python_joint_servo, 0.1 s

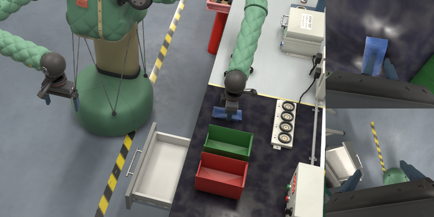R joints 100 10 -86 80 98 -97 70, 810 156 929, 0 0 -100, 0 -100 0, 110. L joints 13 108 -29 102 105 -75 101, 543 777 776, -5 0 -100, 99 14 -5, 28. Torso joints 430. Camera 1787 811 2172, -64 -17 -75, -27 96 1
right.servo_j([1.740, 0.179, -1.495, 1.392, 1.712, -1.699, 1.228])
right.gripper.move(0.110)
left.servo_j([0.233, 1.889, -0.505, 1.782, 1.829, -1.309, 1.764])
left.gripper.move(0.028)
torso.move(0.430)

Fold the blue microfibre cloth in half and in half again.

left.servo_j([0.231, 1.886, -0.507, 1.781, 1.827, -1.306, 1.764])
